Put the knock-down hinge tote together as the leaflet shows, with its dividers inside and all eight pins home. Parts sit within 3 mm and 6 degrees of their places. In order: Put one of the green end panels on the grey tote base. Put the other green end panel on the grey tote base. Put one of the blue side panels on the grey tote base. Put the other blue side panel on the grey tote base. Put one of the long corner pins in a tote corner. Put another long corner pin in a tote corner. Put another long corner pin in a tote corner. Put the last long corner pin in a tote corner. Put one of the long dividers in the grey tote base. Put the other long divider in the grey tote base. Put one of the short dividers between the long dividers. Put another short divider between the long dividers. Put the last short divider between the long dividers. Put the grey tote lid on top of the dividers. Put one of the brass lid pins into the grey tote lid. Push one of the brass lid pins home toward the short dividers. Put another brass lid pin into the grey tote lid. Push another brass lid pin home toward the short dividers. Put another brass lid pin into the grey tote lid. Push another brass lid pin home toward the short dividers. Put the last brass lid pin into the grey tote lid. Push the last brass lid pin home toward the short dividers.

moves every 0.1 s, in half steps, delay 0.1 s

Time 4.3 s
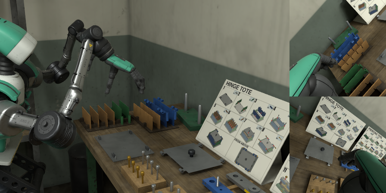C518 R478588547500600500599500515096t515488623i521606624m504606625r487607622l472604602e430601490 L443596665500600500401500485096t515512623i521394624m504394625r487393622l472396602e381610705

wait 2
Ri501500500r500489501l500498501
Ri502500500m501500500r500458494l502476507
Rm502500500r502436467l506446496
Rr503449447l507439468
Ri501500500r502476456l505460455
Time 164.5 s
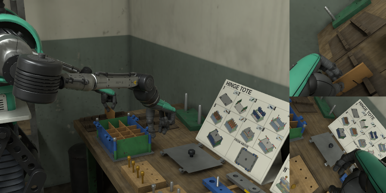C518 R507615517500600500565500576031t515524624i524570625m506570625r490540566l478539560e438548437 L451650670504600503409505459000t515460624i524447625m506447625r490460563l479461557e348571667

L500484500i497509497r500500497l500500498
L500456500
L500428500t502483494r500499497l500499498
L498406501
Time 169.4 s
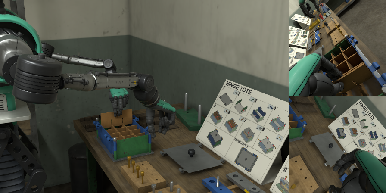C518 R507615517500600500565500576031t515524624i524570625m506570625r490540566l478539560e438548437 L464635615502600491459509591000t514461624i523448626m506448625r490457556l478459551e376577660

L500532500
L500536500502500501500
L500538500
L500538500
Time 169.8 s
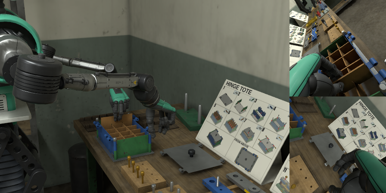C518 R507615517500600500565500576031t515524624i524570625m506570625r490540566l478539560e438548437 L464641616500600493459507591000t514461624i523448626m506448625r490457556l478459551e378579659

L499534498
L499528498t501488496i499507497m500506498
L500516500t500496499i500502499m500502499
L500506500t500501500i500499500m500499500
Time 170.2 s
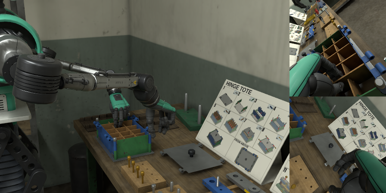C518 R507615517500600500565500576031t515524624i524570625m506570625r490540566l478539560e438548437 L464649615500600493458506591000t514461624i523448626m506448625r490457556l478459551e378582656

Lt500501500i499498500
Lt500501500i499498500m500498500
L500500500t500502500i500498500m500498500
Lt500505500i500493500m500494500r500501501l500501501
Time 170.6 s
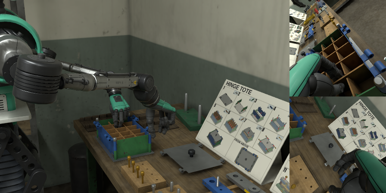C518 R507615517500600500565500576031t515524624i524570625m506570625r490540566l478539560e438548437 L464650615500600493459506591002t514463624i523446626m506446625r490457556l478459551e378582656

Lt500511500i500488500m500489500r500500503l501502503
Lt501508500m500490500r500501504l501502505
Li501494500r500502507
hold
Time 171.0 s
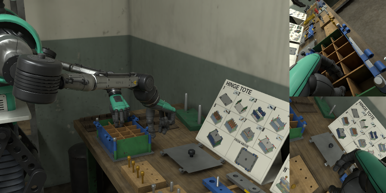C518 R507615517500600500565500576031t515524624i524570625m506570625r490540566l478539560e438548437 L464650615500600493458506591021t514472624i523436626m506436625r490457559l479461554e378582656

R503500503t500496500i500503500m500503500 L500494500r500500503l500500502
R516506521t500492500i500508500m500508500 L500472500r500500502
R531514541i500507500 L500446500500498500500r500500502l500500502
R543520561 L500422506500496500500
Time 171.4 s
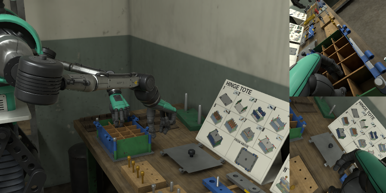C518 R508615519500600500565500576037t515521624i524573625m506573625r490540566l478539560e439549438 L464647615500600493458506591024t515473624i524434626m506434625r490459564l479461557e378581657

R552526573 L496412518500494500500t500502500i500498500m500498500r500501501l500500502e485460529
R556528580 L491428544501482502500t500504500i500496500m500496500r500501501
R556528580 L485450570501472502500
R556526580e550540582 L482470583501466502500t500502500
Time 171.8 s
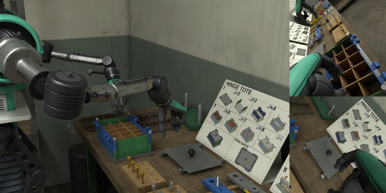C518 R519621534499600500565500576047t515516624i524578625m506578625r490540566l478539560e451562450 L464631620501600494452506588027t515474624i524432626m506432625r490460566l478461559e374574663

R559528582e546532587 L481478588501464502500
R559528582 L481482588502464501500
R558532580 L482482589502464501500
R554544573 L482484589502464501500
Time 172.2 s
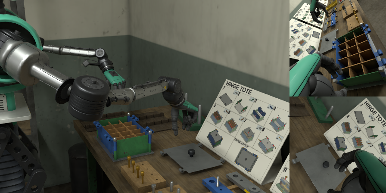C518 R531627551499600500565501576047t515516624i524578625m506578625r490540566l478539560e461570470 L460625638501600495431504572031t515476624i524430626m506430626r490460566l478461559e362568668

R547558562 L481482588502464501500
R532570543 L481482588502464501500
R519576526 L481482588502464501500
R511564512 L481482588502464501500
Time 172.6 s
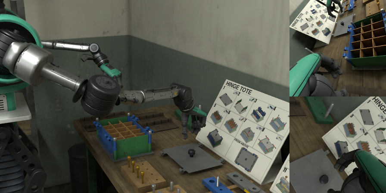C518 R541638565499600500565501576047t515516624i524578625m506578625r490540566l478539560e465575490 L456622657501600497414503551032t515476624i524430626m506430626r490460566l478461559e353563670

R507546502 L481482586502464501500
R504524499 L483480585502464501500e476474504
L483482585502464501500
L484482581502466501500
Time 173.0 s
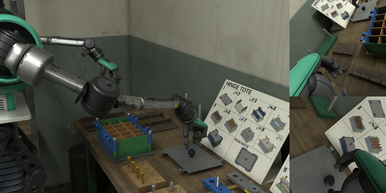C518 R542649566499600500565500576047t515516624i524578625m506578625r490540566l478539560e463578498 L452618676501600498404501526032t515476624i524430626m506430626r490460566l478461559e347558671

L484484572502470501500
L487488555502478501500
L491492537502484501500
L496496518
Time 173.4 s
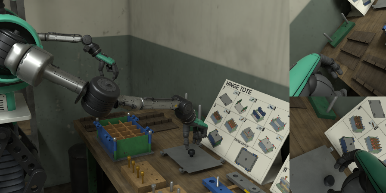C518 R542649566500600500565500576047t515516624i524578625m506578625r490540566l478539560e463578498 L448615691500600500400500505032t515476624i524430626m506430626r490460566l478461559e345556671

L498498507
hold
hold
R500518500
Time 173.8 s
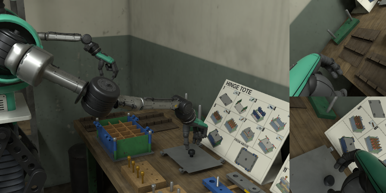C518 R542649566500600500565500576047t515516624i524578625m506578625r490540566l478539560e463578498 L448614694500600500400500501032t515476624i524430626m506430626r490460566l478461559e345555671

R501534502
R501538502502502499500
R501532502t500503500i500498500m500497500
R499520498t500505500i500495500m500495500
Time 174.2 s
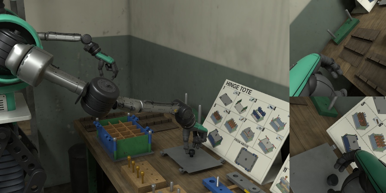C518 R542654567500600501565500576047t515516624i524578625m506578625r490540566l478539560e462579502 L448614694500600500400500501032t515476624i524430626m506430626r490460566l478461559e345555671

R500508500m500495500
Rt500504500i500495500m500495500
R500500500t500503500i500496500m500496500
Rt500503500
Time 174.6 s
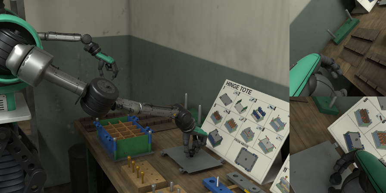C518 R542657567500600501565499576037t515521624i524573625m506572625r490540566l478539560e462580504 L448614694500600500400500501032t515476624i524430626m506430626r490460566l478461559e345555671

Rt500503500i500496500m500495500
Rt500503500i500496500m500495500
Rt500503500i500496500m500495500
Rt500503500i500496500m500495500
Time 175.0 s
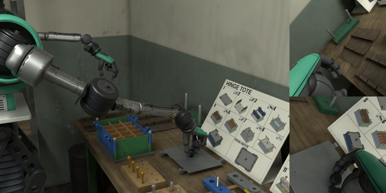C518 R542657566500600501565499576028t515524624i524568625m506567625r490540566l478539560e462580504 L448614694500600500400500501032t515476624i524430626m506430626r490460566l478461559e345555671

Rt500503500i500496500m500495500
Rt500499500i500496500m500500499
Rt500500501i500499500m500498499
Rt501513497i499495498m499492497r500500499l501500499
Rt502526492i498489496m499486495r500500497l501500497
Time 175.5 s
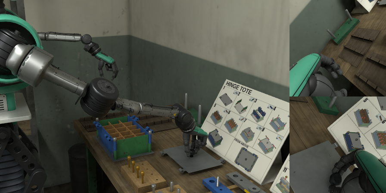C518 R543657567500600501565499576024t515525625i524564626m506565625r490540566l478539560e462580504 L448614694500600500400500501032t515476624i524430626m506430626r490460566l478461559e345555671

hold
R500492500t502524492i498488496m500486495r500500497
R500484500r500500497l501501497
R500464500t503525491i498487496m500486494
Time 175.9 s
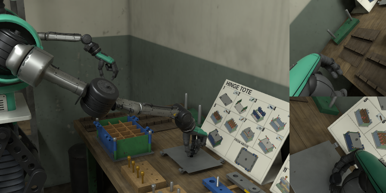C518 R542657566500600501565499576020t515528624i523563625m506563626r490540563l479539557e462580503 L448614694500600500400500502032t515476624i524430626m506430626r490460566l478461559e345555671

R500438500t503529489i498486495m499484492r500500497
R500410500t503532487i498484494m499483491r500501497l500500498e517468454
R496394501t503533486i498483494m499482491l500500498e521460453 L498498499
R482392509t503533486r500501497l500500498
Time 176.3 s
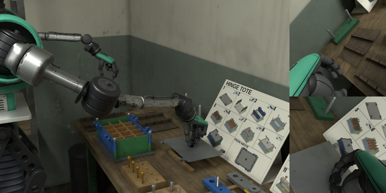C518 R543643566500600501566499576019t515528624i524562625m507562625r490540559l479540554e464577496 L448614694500600500400500501032t515476624i524430626m506430626r490460566l478461559e345555671

R454408522l500501498
R429432535
R410462544i496484494r500501499
R401484549
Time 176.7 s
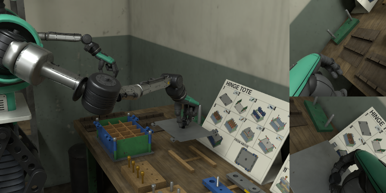C518 R532627571501600501566499576019t515528624i525562625m507562625r490541557l478541551e465572486 L448614693500600500400500502032t515476624i524430626m506430626r490460566l478461559e345555671

R398492551
R400494551r499501499l500501499
R400496551e496512509
R397498550e498512515
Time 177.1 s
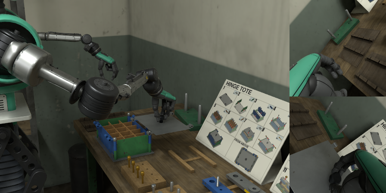C518 R510626582500600501566499575019t515528624i525562625m507562625r490542556l478542551e464574484 L448614694500600500400500501032t515476624i524430626m506430626r490460566l478461559e345555671

R397496550e497514521
R400496551
R400496551
R404502546
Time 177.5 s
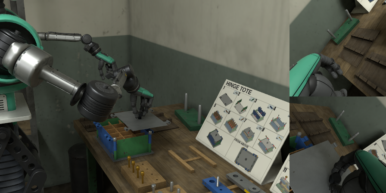C518 R489626593500600501566499575019t515528624i525562625m507562625r490542556l478542551e463578488 L448614694500600500400500501032t515476624i524430626m506430626r490460566l478461559e345555671

R414510541
R435522529
R467530515
R490528503
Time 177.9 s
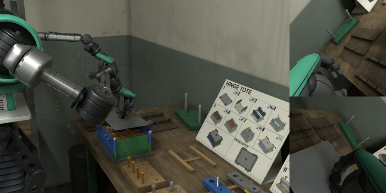C518 R473630600500600501566499576019t515528624i525562625m507562625r490542556l478542551e460583495 L448614694500600500400500501032t515476624i524430626m506430626r490460566l478461559e345555671

hold
hold
hold
hold
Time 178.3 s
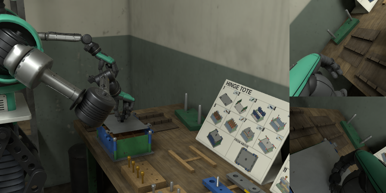C518 R472633600500600501565499576019t515528624i525562625m507562625r490542556l478542551e459585496 L448614694500600500400500502032t515476624i524430626m506430626r490460566l478461559e345555671

hold
R499506498t504533486r500501500
R499514496501502498500
R499518496e497502497
